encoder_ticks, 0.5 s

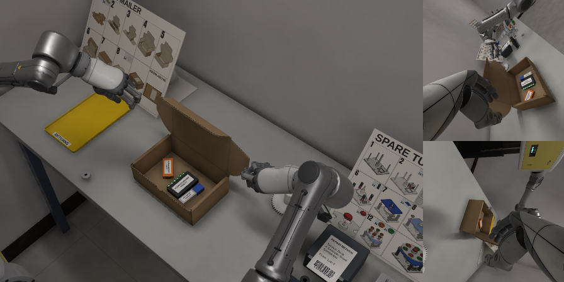R joints 45 37 -3 78 102 -97 -127, 719 -233 181, 54 62 -57, -75 66 0, 36, tips 14 25 134, 26 76 135, 7 77 135, -11 44 71. L joints 47 59 -34 128 67 -63 -6, 621 164 251, 38 -1 -92, -33 93 -14, 30, tips 15 -27 134, 26 -73 135, 6 -74 135, -11 -44 71. Torso joints 762. Base. Camera 61 -630 1202, 49 42 -76, 65 -76 0
2555,2464,2009,2931,3205,940,605,36,14,25,134,26,76,135,7,77,135,-11,44,71,2586,2725,1656,3499,2805,1327,1979,30,15,-27,134,26,-73,135,6,-74,135,-11,-44,71,762,0,0,2048

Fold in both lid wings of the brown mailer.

2555,2464,2009,2931,3205,940,605,36,14,25,134,26,76,135,7,76,135,-11,44,70,2548,2763,1668,3435,2959,1432,1608,30,15,-27,135,26,-72,135,7,-75,135,-11,-44,71,762,0,0,2048
